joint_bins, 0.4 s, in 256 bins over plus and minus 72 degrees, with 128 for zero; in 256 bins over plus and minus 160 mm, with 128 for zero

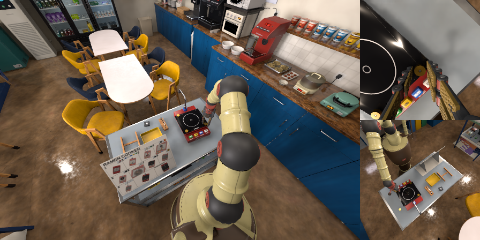R joints 25 31 38 76 0 35 -165, 591 -261 103, 0 0 -100, -65 -76 0, 33. Torso joints 380. Base. Head -19 53. Camera 50 164 1014, 57 -20 -80, -33 -95 0

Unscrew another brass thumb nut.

128 128 128 128 128 128 213 84 128 128 128 128 128 128
